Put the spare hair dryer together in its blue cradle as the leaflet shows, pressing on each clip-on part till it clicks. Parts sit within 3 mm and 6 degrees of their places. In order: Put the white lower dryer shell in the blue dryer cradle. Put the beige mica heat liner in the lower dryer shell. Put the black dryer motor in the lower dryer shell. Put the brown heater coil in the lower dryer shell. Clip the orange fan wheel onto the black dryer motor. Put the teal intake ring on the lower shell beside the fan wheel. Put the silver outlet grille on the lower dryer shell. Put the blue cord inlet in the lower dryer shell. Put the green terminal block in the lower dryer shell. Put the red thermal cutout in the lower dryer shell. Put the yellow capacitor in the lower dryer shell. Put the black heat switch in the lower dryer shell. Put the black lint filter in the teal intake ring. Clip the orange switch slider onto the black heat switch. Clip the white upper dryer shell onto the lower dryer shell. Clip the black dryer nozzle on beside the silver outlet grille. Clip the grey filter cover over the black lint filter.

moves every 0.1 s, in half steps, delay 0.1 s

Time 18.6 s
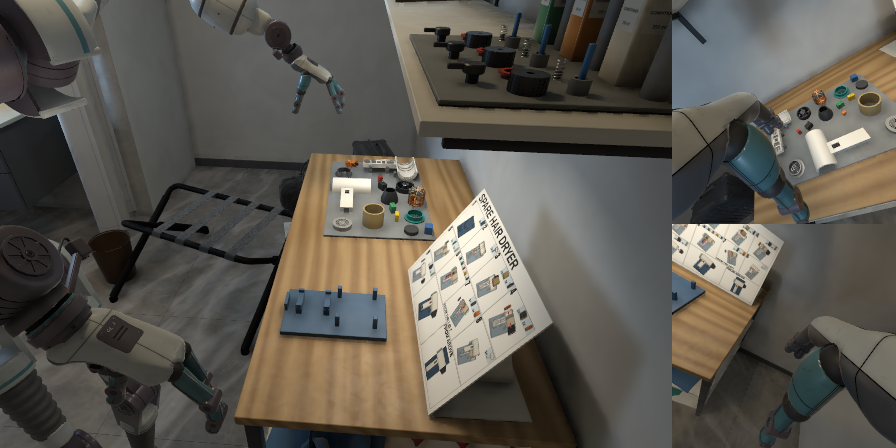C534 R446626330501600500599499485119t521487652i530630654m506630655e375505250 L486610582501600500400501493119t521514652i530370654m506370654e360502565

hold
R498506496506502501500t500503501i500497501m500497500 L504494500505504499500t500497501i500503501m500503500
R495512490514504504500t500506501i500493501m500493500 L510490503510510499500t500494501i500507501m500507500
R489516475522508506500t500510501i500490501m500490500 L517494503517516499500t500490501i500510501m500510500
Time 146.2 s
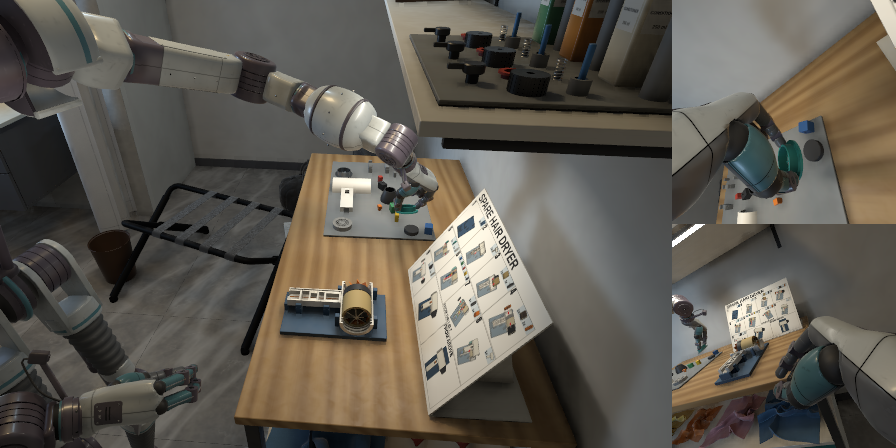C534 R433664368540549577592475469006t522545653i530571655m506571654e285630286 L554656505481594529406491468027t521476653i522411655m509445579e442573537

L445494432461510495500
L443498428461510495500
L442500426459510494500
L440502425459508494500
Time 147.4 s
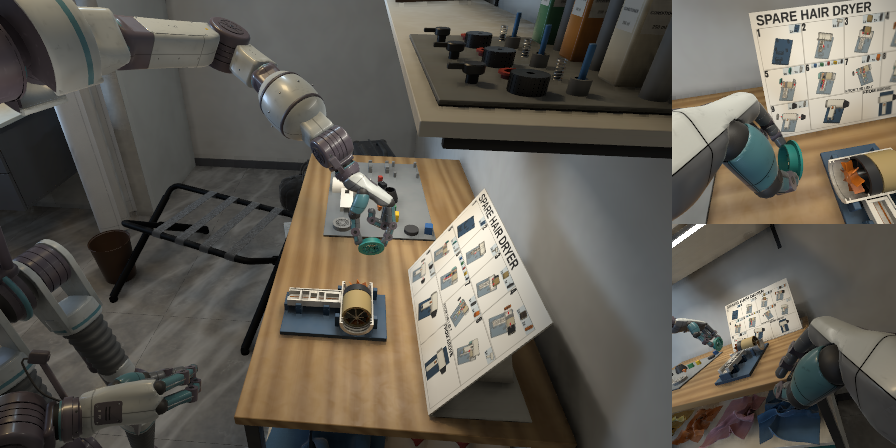C534 R433664368540549577591475469006t522545653i530571655m506571654e285630286 L523653457495587451400493497027t521476653i522411655m509445579e422557556

L470504445460510492500
L474510447463508492500
L478526459471506494500
L485536475480504498500
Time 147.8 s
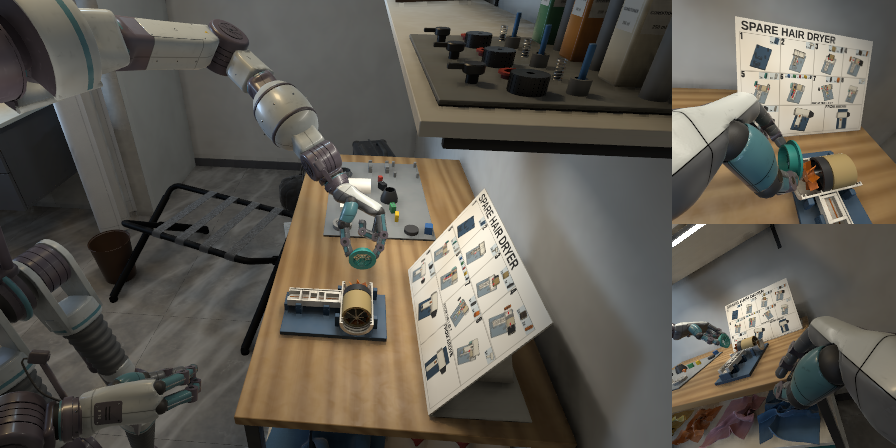C534 R433664368540549577592475469006t522545653i530571655m506571654e285630287 L517653445496572431400499504027t521476653i522411655m509445579e421563555

L492538486489502498500
L498534496
L498522499
L502508501
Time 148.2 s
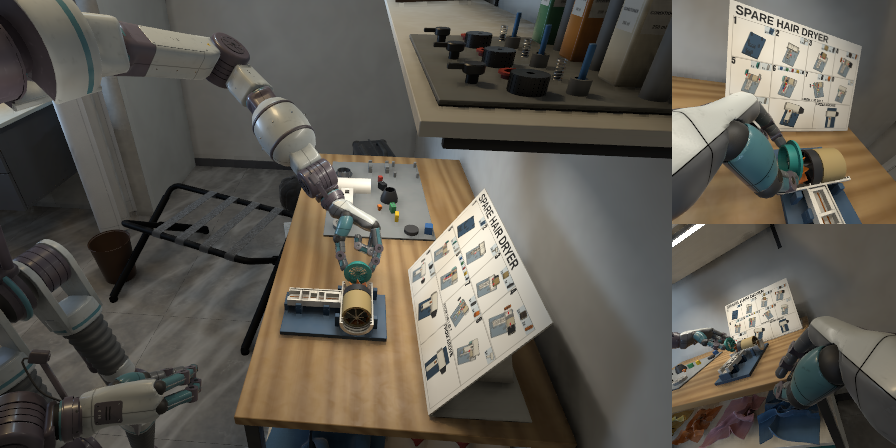C534 R433664368540549577591475469006t522545653i530571655m506571654e285630287 L515660442496567426400500506027t521476653i522411655m509445579e421568554

hold
hold
L500508500497500501500
L500516500
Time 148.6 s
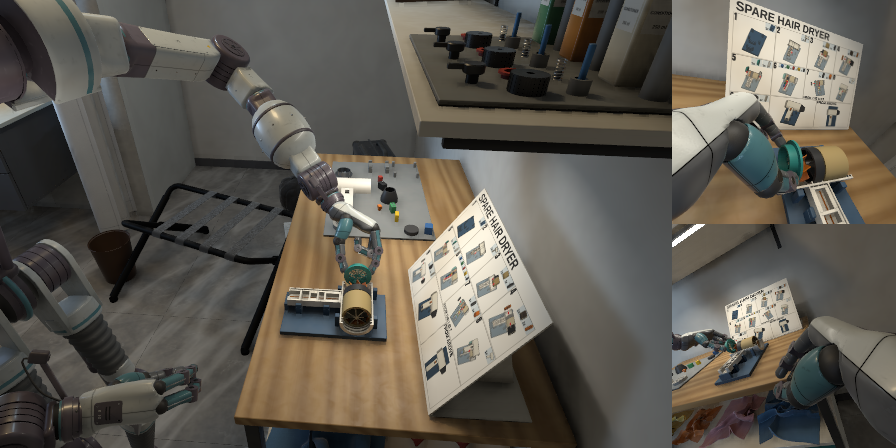C534 R433664368540549577591475469006t522545653i530571655m506571654e285630287 L515661442496567426400500506027t521476653i522411655m509445579e421569554

L502516501
L500514500
L500512500
L500514500
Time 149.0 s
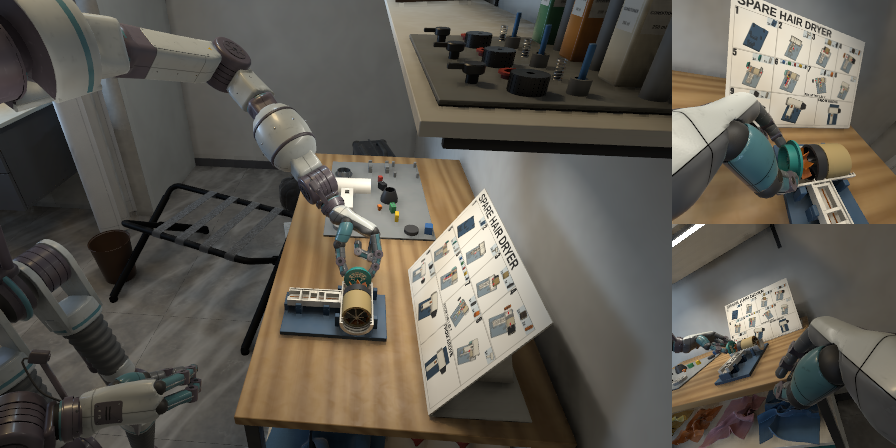C534 R433664368540549577591475469006t522545653i530571655m506571654e285630287 L515664442495566425400500506027t521476653i522411655m509445579e422570553

L502512501
L500512500
L500508500
hold
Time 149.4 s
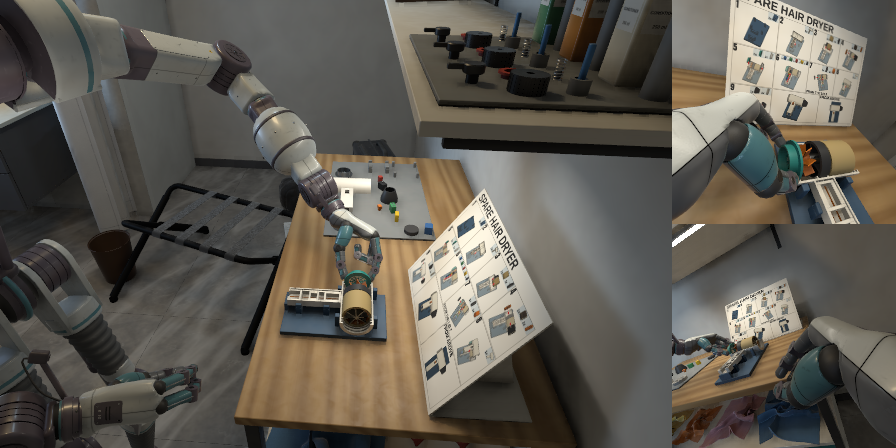C534 R433664368540549577591475469006t522545653i530571655m506571654e285630287 L515667442495566425400500506027t521476653i522411655m509445579e422572552

hold
hold
Lt500496499i500504499
Lt500499500i500500501
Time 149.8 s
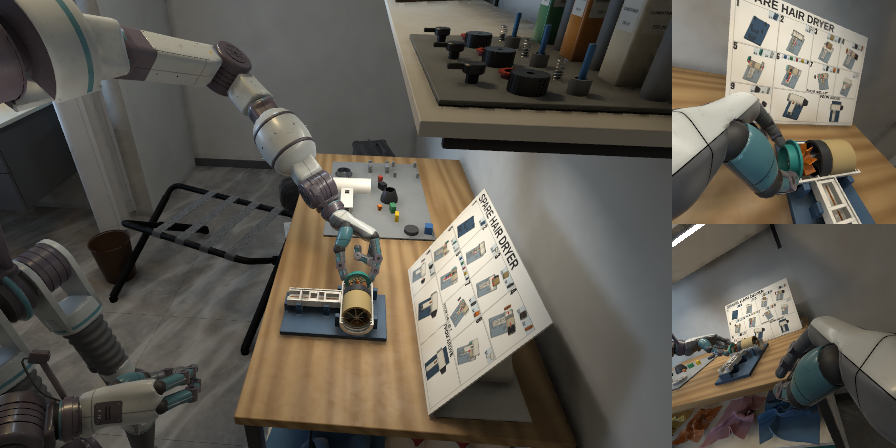C534 R433664368540549577591475469006t522545653i530571655m506571654e285630287 L515667442496566425400500506027t521476653i522411655m509445579e422572552

Lt500501500i500499500
hold
Lt500501500i500499499
Lt500501500i500499500
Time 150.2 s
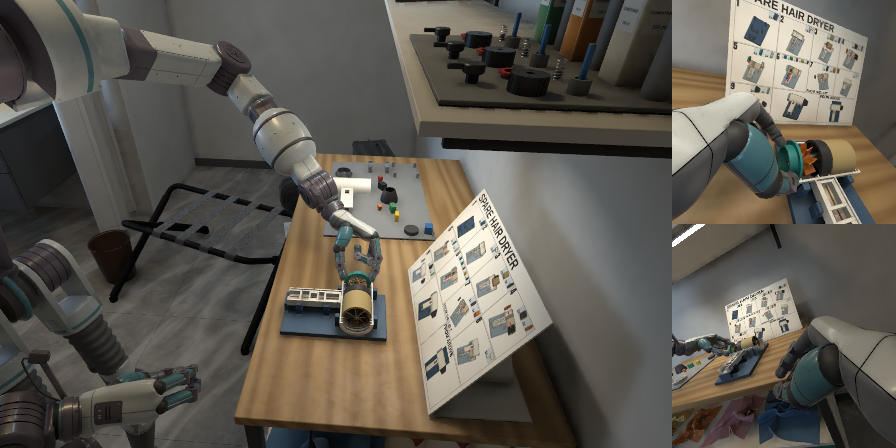C534 R433664368540549577591475469006t522545653i530571655m506571654e285630287 L515667442496566425400500506030t521477653i522409655m509445579e422573552

Lt500505500i499495500m500500501
Lt500508500i499490500m500501506
Lt500506500i499490500m500500507
Lt500502500i500496500m500500508
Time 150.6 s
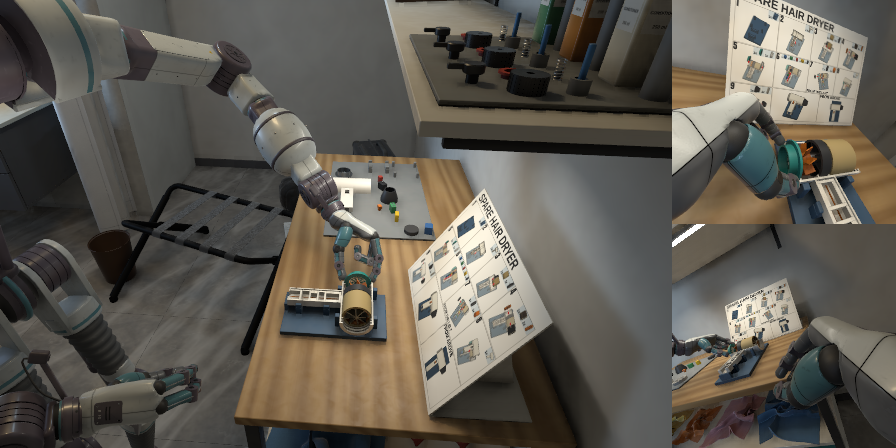C534 R433664368540549577591475469006t522545653i530571655m506571654e285630287 L515667442496566425400500506036t521481653i521404655m509445581e422573552

Lm500500507
Lm500500506
hold
Lm500500502
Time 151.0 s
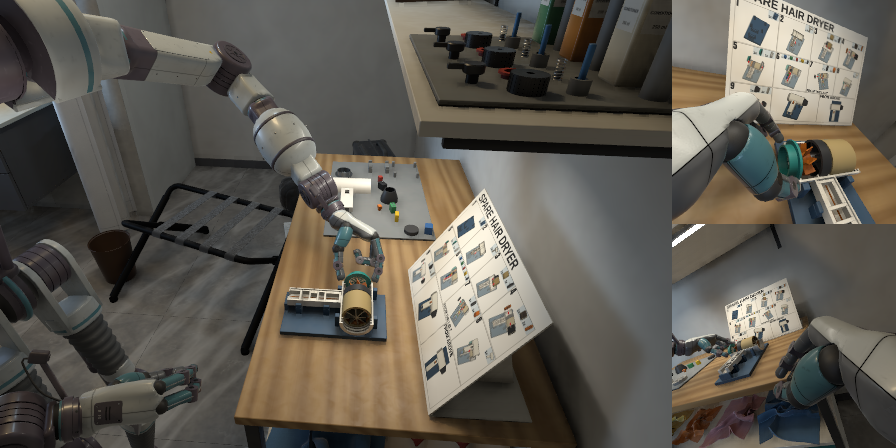C534 R433664368540549577591475469006t522545653i530571655m506571654e285630287 L515667442495566425400500506040t521484653i521400655m509446591e422573552

hold
hold
L500494500
L500482500
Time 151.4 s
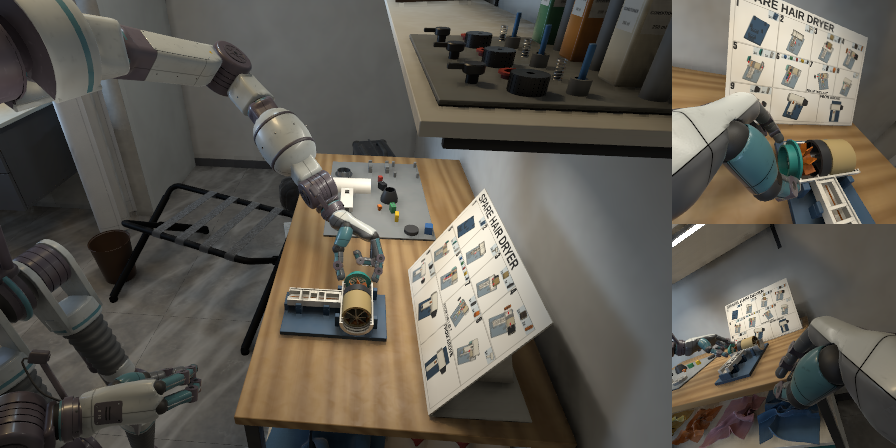C534 R433664368540549577591475469006t522545653i530571655m506571654e285630287 L515667442496566425400500506040t521483653i521400655m509446593e422572552

L498466508498500499500
L498452522497498501500
L498454550495496501500t500503500i500498500
L495466583493492500500e476432528
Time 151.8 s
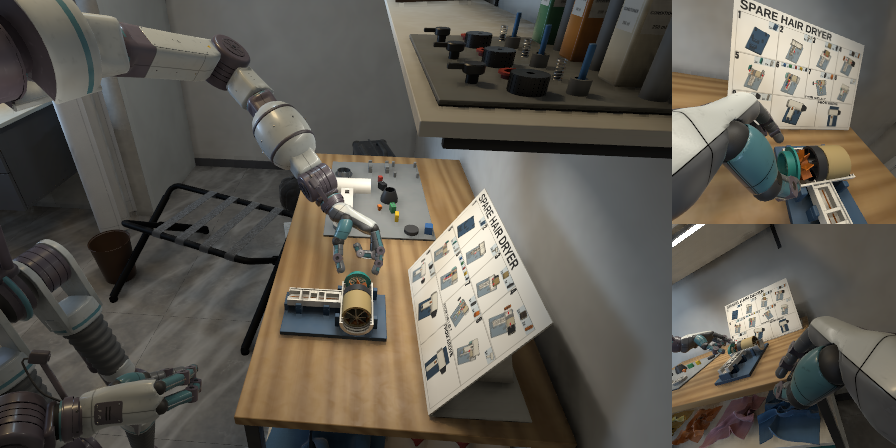C534 R433664368540549577591475469006t522545653i530571655m506571654e285630287 L515660444496566425400500505040t521483653i521400655m509446593e421567554

L492482607493490500500e472432527
L491492620490488501500
L494496620488486500500
L493502613489484498500
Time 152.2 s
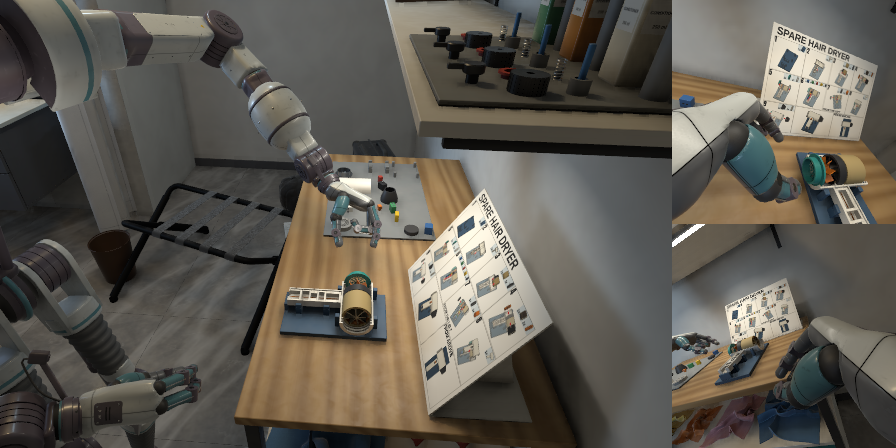C534 R433664368540549577592475469006t522545653i530571655m506571654e285630286 L514655468502560420400499497044t521486653i521398655m509446593e416549560

L492504611491482499500
L491504613492482498500
L488504614490480497500
L483504614491476495500
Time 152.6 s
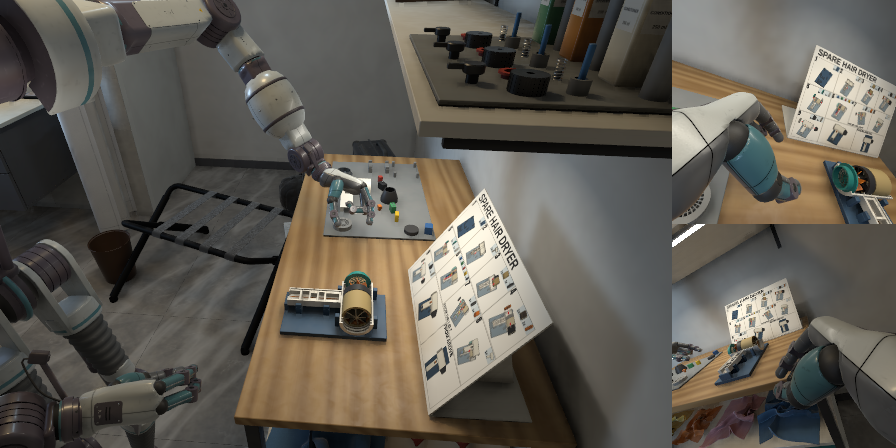C534 R433664368540549577591475469006t522545653i530571655m506571654e285630286 L513655488512556418401500486044t521486653i521398655m509446593e416540560

L482502613491472495500
L478502610492470493500
L475502611494468494500
L471504611494468494500
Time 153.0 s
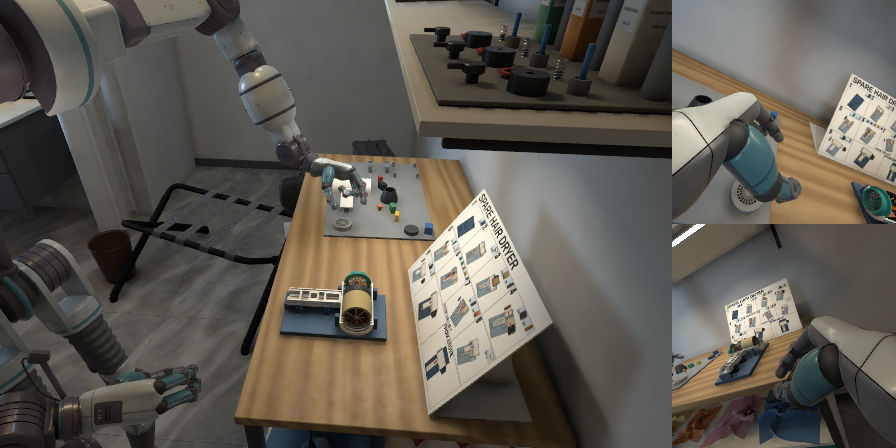C534 R433664368540549577592475469006t522545653i530571655m506571654e285630286 L510655512530550419406502467044t521486653i521398655m509446593e416534560

L470504608494468494500
L469506607496468495500
L469506607496468495500
L467508606495468497500
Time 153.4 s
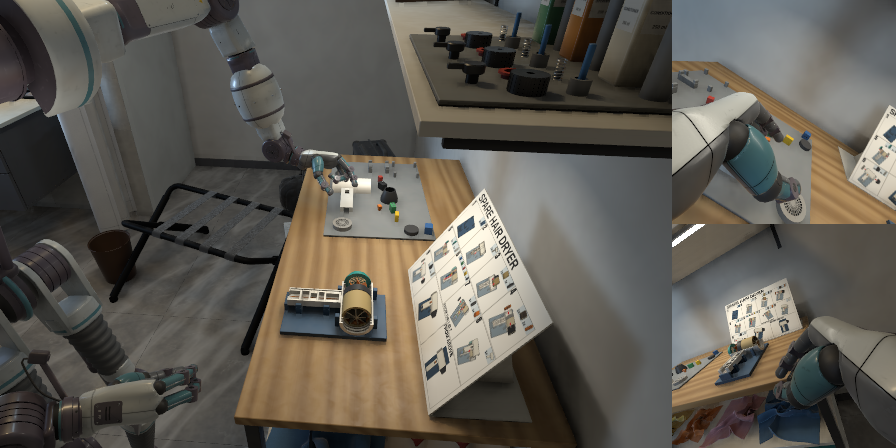C534 R433664368540549577592475469006t522545653i530571655m506571654e285630286 L504655539552545428417505444044t521486653i521398655m509446593e415531560

L467508606497468498500
L467508606497468498500
L465510605496470500500
L466512603496470500500
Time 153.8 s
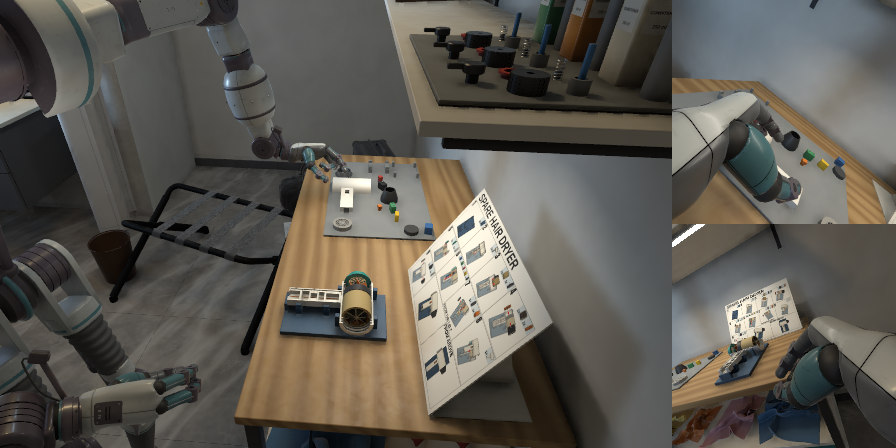C534 R433664368540549577591475469006t522545653i530571655m506571654e285630286 L497656562568542440432504427044t521486653i521398655m509446593e415532561

L468510604497470501500
L466512603497470501500
L466514603497470501500
L463518604497472501500
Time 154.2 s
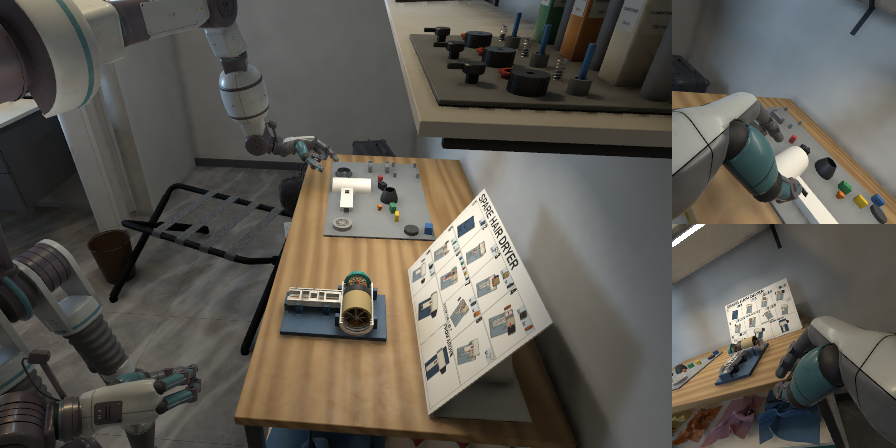C534 R433664368540549577591475469006t522545653i530571655m506571654e285630286 L491658585578541454448502414044t521486653i521398655m509446593e414534561

L467518597497474501500
L471518587497476501500
L476522567497480501500
L481526547497484501500
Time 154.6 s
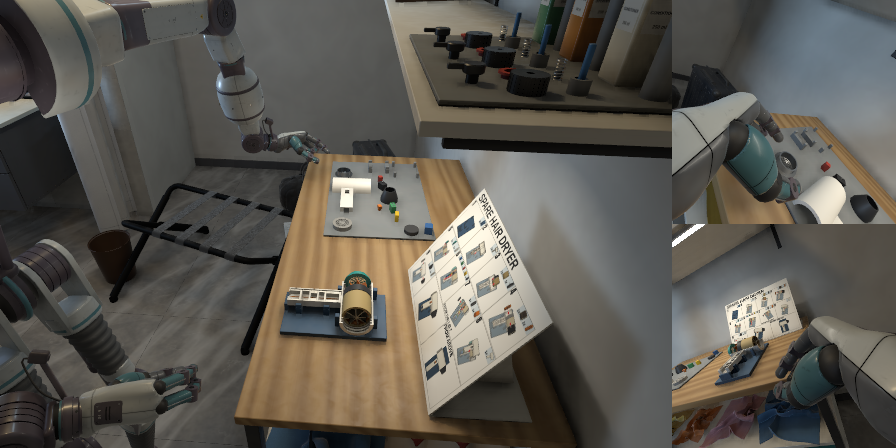C534 R433664368540549577591475469006t522545653i530571655m506571654e285630286 L485661604585541465462500407044t521486653i521398655m509446593e413538562

L490522529
L496512511500494500500
hold
hold
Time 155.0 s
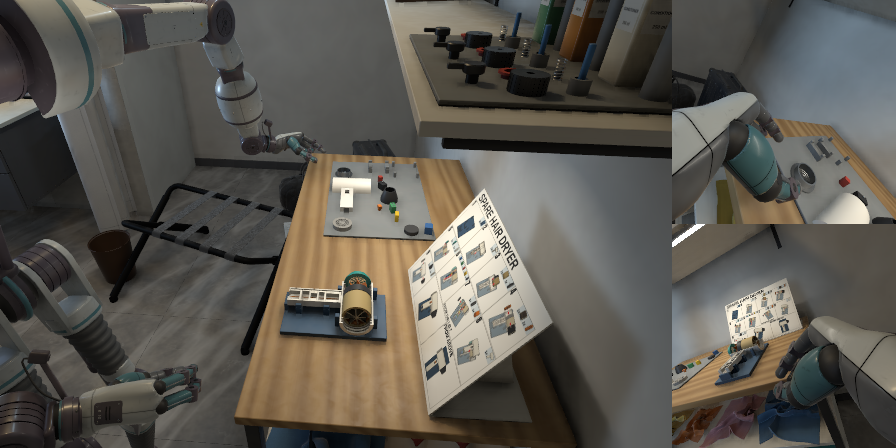C534 R433664368540549577591475469006t522545653i530571655m506571654e285630287 L483664611587540471469499405044t521486653i521398655m509446593e411543562

hold
L500502500
L508504498
L522506494
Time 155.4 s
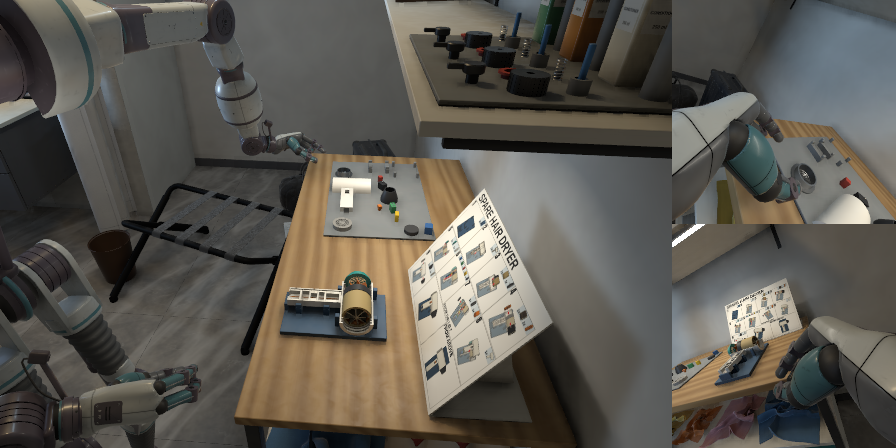C534 R433664368540549577591475469006t522545653i530571655m506571654e285630287 L483664611587540472470500405044t521486653i521398655m509446593e411543562

L540510487
L558514481
L569518478
L571518479499498502500
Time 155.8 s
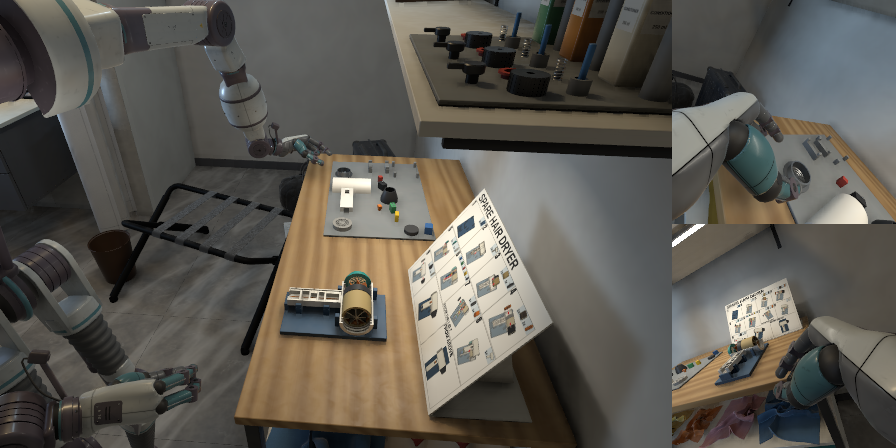C534 R433664368540549577591475469006t522545653i530571655m506571654e285630287 L491666609587540472469499405044t521486653i521398655m509446593e411545562

L562518481
L544522485
L523528493
L511528497
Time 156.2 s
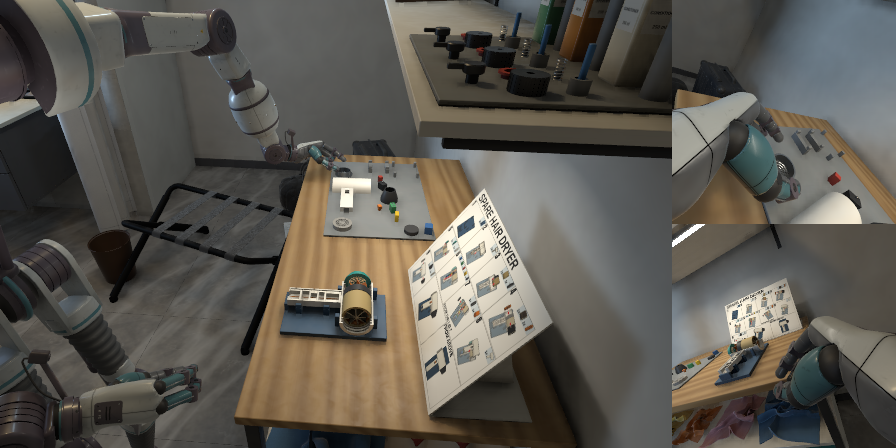C534 R433664368540549577591475469006t522545653i530571655m506571654e285630287 L504671605587540472470499405044t521486653i521398655m509446593e411552562

L503524499
L500520500
L497512501
hold
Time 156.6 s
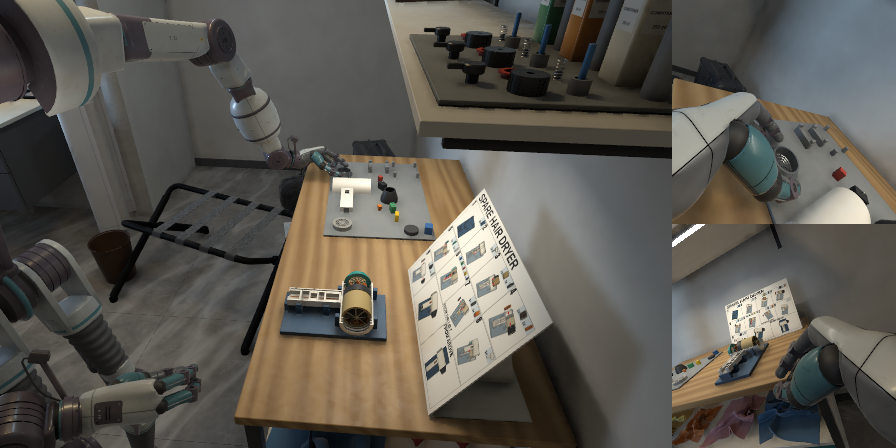C534 R433664368540549577591475469006t522545653i530571655m506571654e285630287 L505676604587540472470499405044t521486653i521398655m509446593e410558561

L500502500
hold
Lt500496500i500503500
Lt500494500i500505500
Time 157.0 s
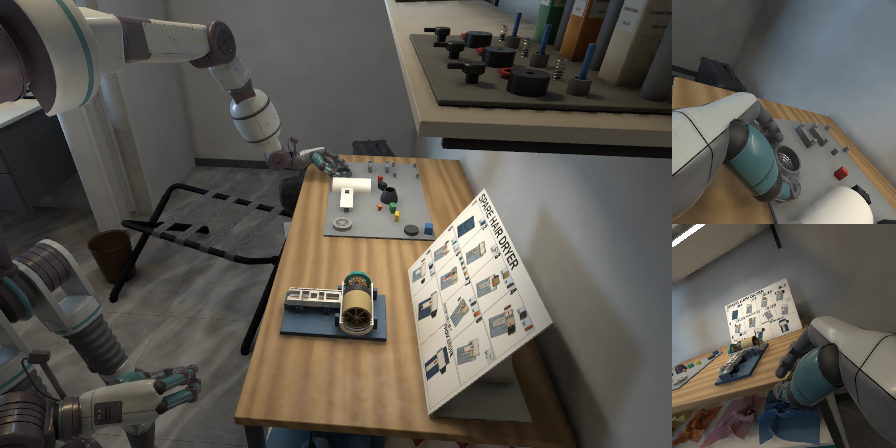C534 R433664368540549577591475469006t522545653i530571655m506571654e285630287 L505677604587541472470499405044t521486653i521398655m509446593e410558561

hold
Lt500496500i500505500
Lt500496500i500505500
Li500505500
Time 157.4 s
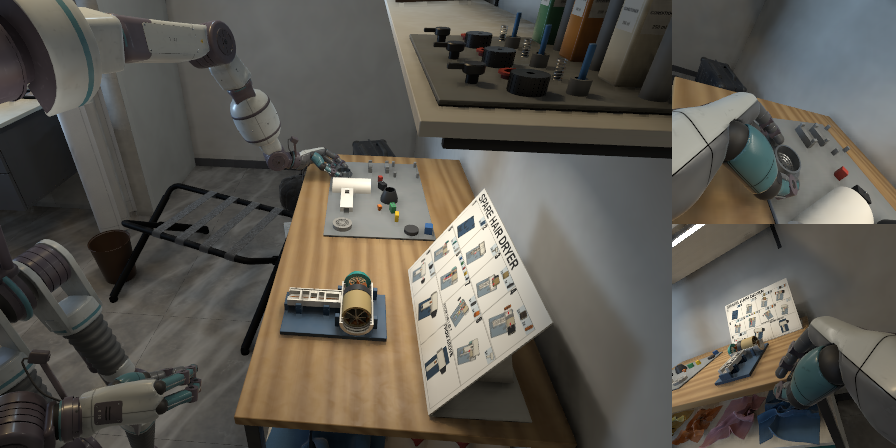C534 R433664368540549577591475469006t522545653i530571655m506571654e285630287 L505677604587541472470499405036t521481653i521403655m509446593e410558561

Lt501496500i501506500
Lt501496500i501506500
Lt500496500i501506500
Lt500499500i500503500
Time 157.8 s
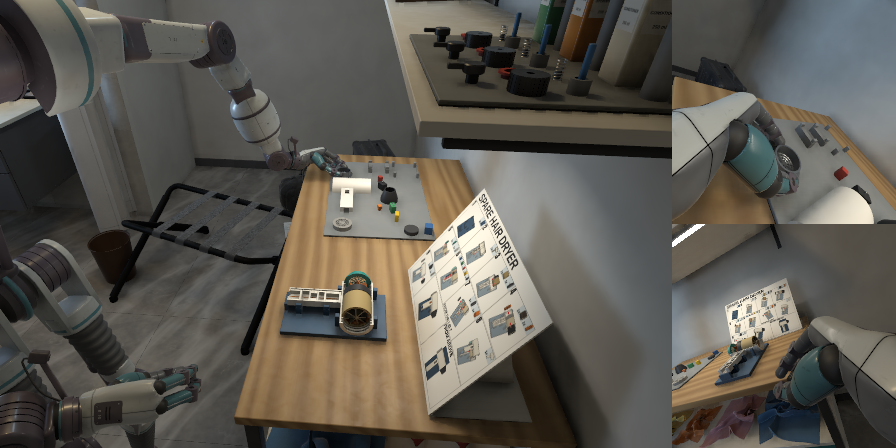C534 R433664368540549577591475469006t522545653i530571655m506571654e285630287 L505677604587541472470499405029t521477653i522409655m509446593e410558561

Lt500495499i500505499m500500497
Lt501492498i501508498m500501496
Lt501492499
Lt500491499i501508499m500500496
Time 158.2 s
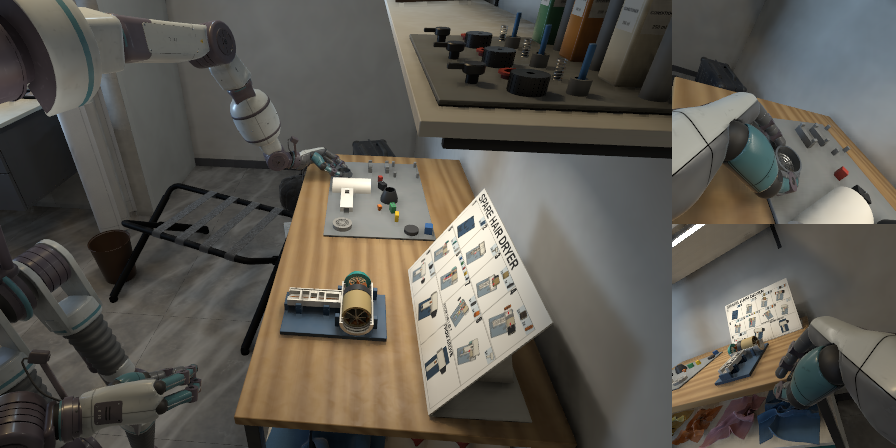C534 R433664368540549577591475469006t522545653i530571655m506571654e285630287 L505677604587541472470499405027t522476653i522411655m509446590e410558561

Lm500500496
Lm500500496
L500496500m500500496
L500488500
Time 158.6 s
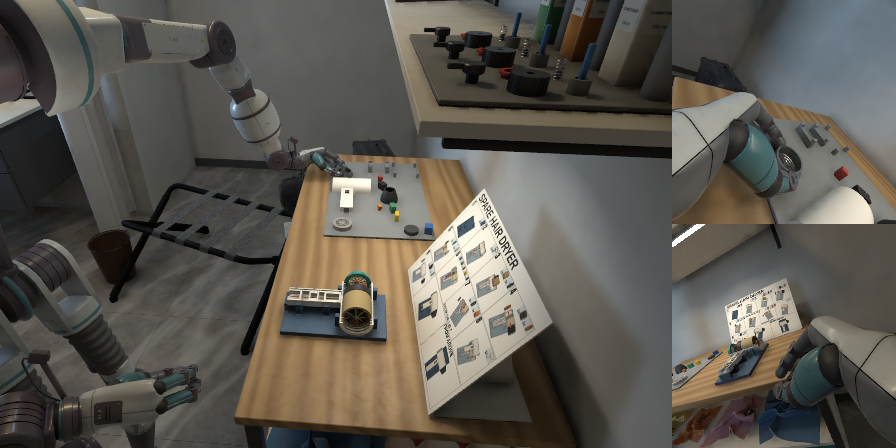C534 R433664368540549577591475469006t522545653i530571655m506571654e285630287 L505677604587541472470499405026t521475653i522411655m509446585e410558561

L500480500t501492499m500500496
L500472500
L500468500m500499497
L500468500
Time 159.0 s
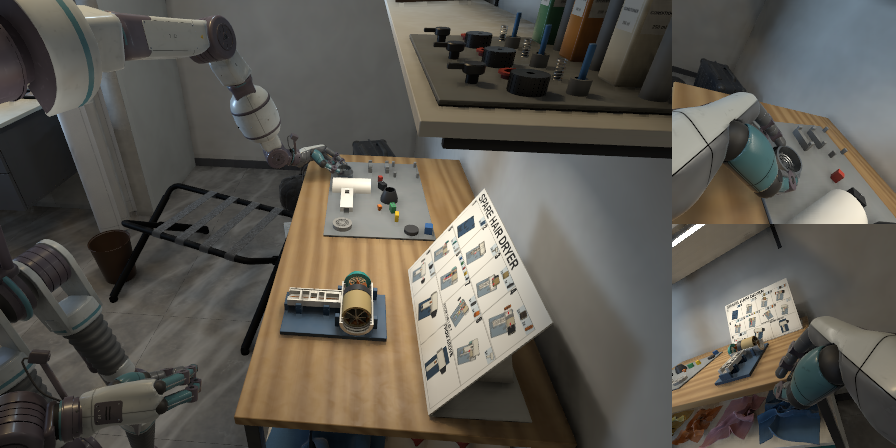C534 R433664368540549577591475469006t522545653i530571655m506571654e285630287 L505672604587541472470499405026t521475653i522411655m509446581e411552562

L500474500
Lm500499499
L500496500
hold
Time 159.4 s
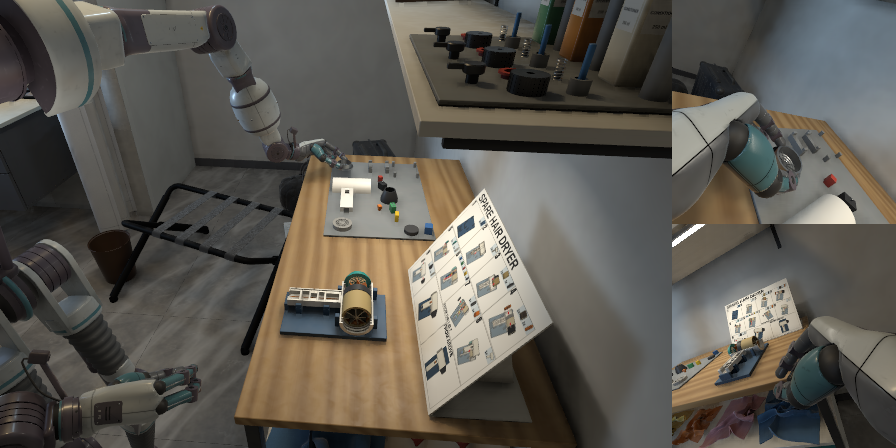C534 R433664368540549577591475469006t522545653i530571655m506571654e285630287 L505668604587541472470499405026t521475653i522411655m509445579e412549562

hold
L502486489501504503500
L504468477499510506500
L508458456497518512500
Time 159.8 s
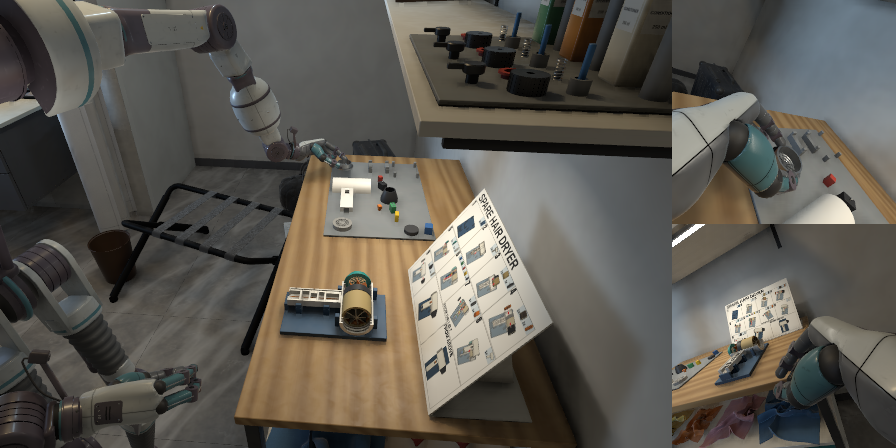C534 R433664368540549577592475469006t522545653i530571655m506571654e285630287 L505667604587541471469499405027t521475653i522411655m509444579e412547562

L509460438496526519500
L510464425495530520500
L512466418495532520500
L511472416497534521500
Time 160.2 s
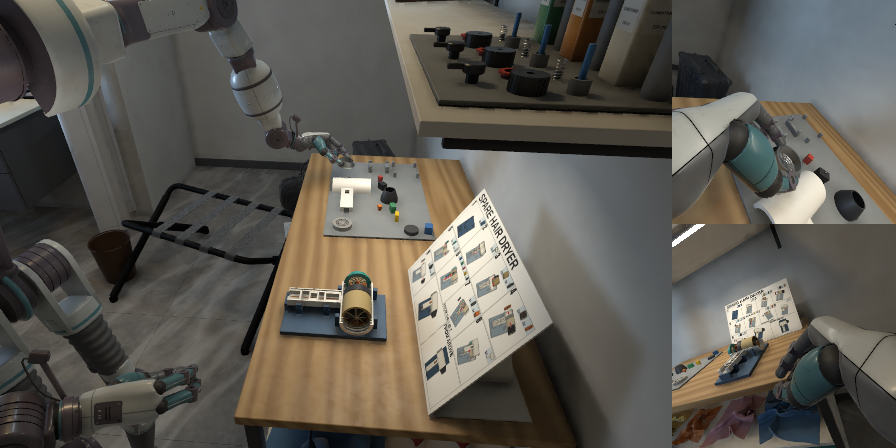C534 R433664368540549577591475469006t522545653i530571655m506571654e285630287 L507658589574550455453491412027t521475653i522411655m509444579e415529560

L512472414497534521500
L511474408497534521500
L510474406498536522500
L510476401501536522500
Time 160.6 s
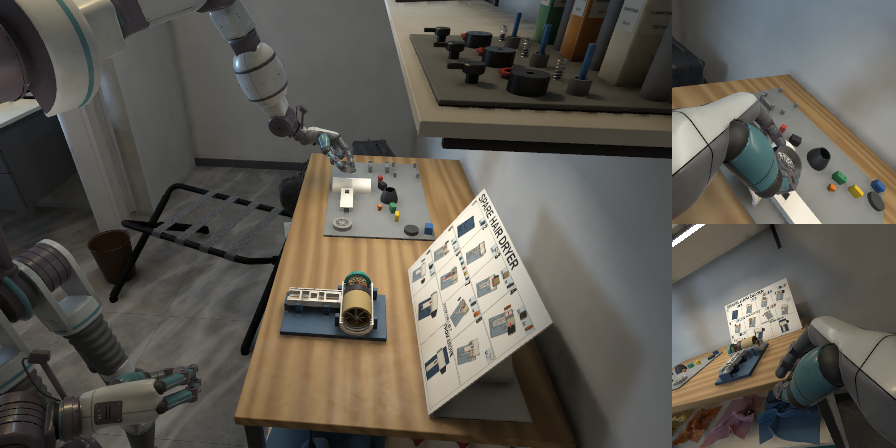C534 R433664368540549577591475469006t522545653i530571655m506571654e285630287 L508654572556558441438482424027t521475653i522411655m509444579e416520558

L511476397501534522500
L509476391500534519500
L507476390502532515500e528456473
L506476389505530515500e530454469
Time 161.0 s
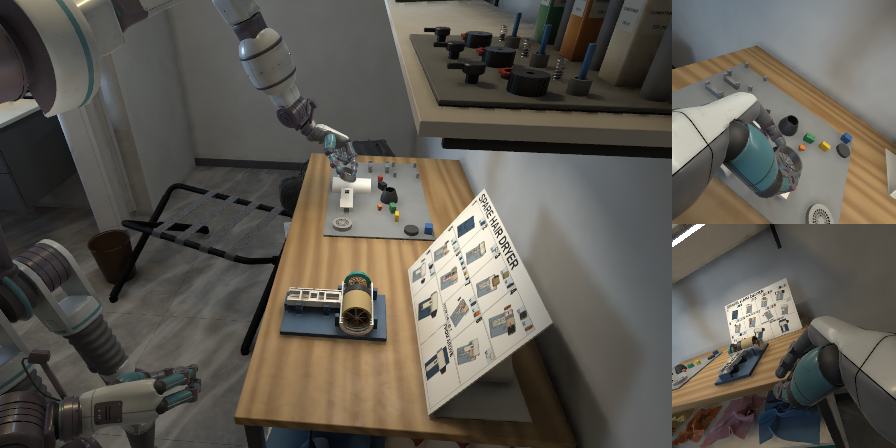C534 R433664368540549577591475469006t522545653i530571655m506571654e285630287 L509648547529565430423472443026t521475653i522411655m509444579e421508554

L507476387506530513500
L504478388508528510500
L501478389509524508500
L500476388511522504500
